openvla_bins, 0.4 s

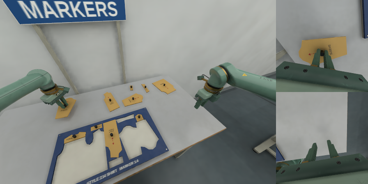R 353 76 527, 0 73 68, 92 -27 29, 34. L -468 85 584, 0 73 69, -24 67 -71, 13. Base. Camera 523, 0 -73 -68

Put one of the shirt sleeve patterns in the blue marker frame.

128 128 128 128 128 128 80 157 132 121 128 159 158 0 128 128 128
